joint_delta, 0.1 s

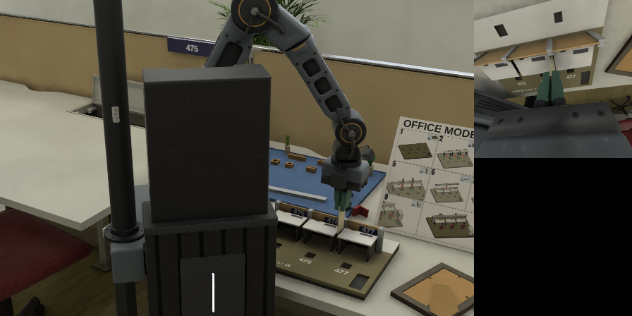R joints 101 18 129 0 33 120, -5 -336 139, 0 1 -100, -65 -76 0, 2. Torso joints 489. Base. Camera -1267 136 812, 91 -16 -39, -17 -99 0

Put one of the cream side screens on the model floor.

R500508501500490500498 B500500500
